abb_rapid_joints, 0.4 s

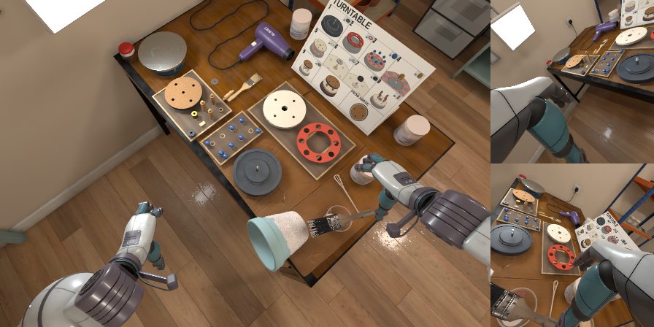R joints 36 123 -6 124 88 -38 45, 633 -429 970, 0 0 -100, 100 0 0, 119, tips 21 -13 152, 30 130 154, 6 130 155. L joints 92 42 -36 135 51 -115 60, 621 158 955, 0 0 -100, -100 0 0, 119, tips 21 14 152, 30 -130 154, 6 -130 154. Torso joints 280. Base. Camera 516 -67 1695, 34 -5 -94, -19 -98 -1
T_ROB_R: MoveAbsJ [36.2,122.5,-5.6,124.5,88.1,-37.7,45.1], vmax, fine, tool0;
T_ROB_R: g_MoveTo 119.0;
T_ROB_R: Set_thumb [21.3,-13.5,151.9];
T_ROB_R: Set_index [30.0,129.5,153.6];
T_ROB_R: Set_middle [5.7,130.2,154.5];
T_ROB_L: MoveAbsJ [92.1,42.1,-35.5,135.3,51.2,-115.2,59.5], vmax, fine, tool0;
T_ROB_L: g_MoveTo 119.0;
T_ROB_L: Set_thumb [21.4,13.5,151.9];
T_ROB_L: Set_index [29.9,-129.6,153.6];
T_ROB_L: Set_middle [5.8,-130.1,154.5];
Set_torso [280.0];
Set_base [0.0,0.0,0.0];

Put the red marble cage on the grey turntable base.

T_ROB_R: MoveAbsJ [36.3,122.5,-5.7,124.4,88.1,-37.7,44.9], vmax, fine, tool0;
T_ROB_L: MoveAbsJ [92.1,42.1,-35.6,135.4,51.1,-115.3,59.6], vmax, fine, tool0;
Set_base [5.7,21.4,-1.8];
